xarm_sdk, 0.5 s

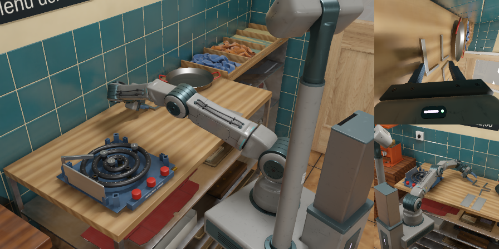R 804 -28 46, 22 -83 -51, 13 -50 86, 61. Base. Camera -450 825 845, 64 -56 -53, -66 -76 0
arm.set_servo_cartesian([804.4, -28.5, 46.5, 121.0, 0.0, 15.0])
arm.set_gripper_position(472)
base.move(0.0, 0.0, 0.0)

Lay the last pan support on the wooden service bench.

arm.set_servo_cartesian([772.3, 51.0, 69.1, 124.6, 0.0, 17.9])
arm.set_gripper_position(232)
